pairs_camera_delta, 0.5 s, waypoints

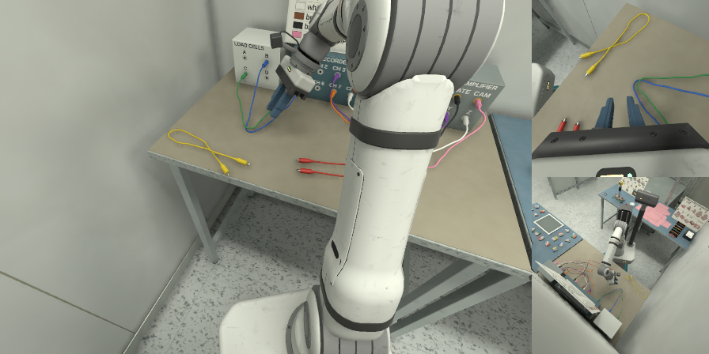R 20 -176 656, -51 66 55, -28 -73 62, 22. Base. Head -10 49. Camera 475, 0 -65 -76

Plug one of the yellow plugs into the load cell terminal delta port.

position x=-49 y=+33 z=-17 rotation rx=-0.5 ry=-25.4 rz=-28.1 | base forward=+0 left=+0 turn_left=+0.0
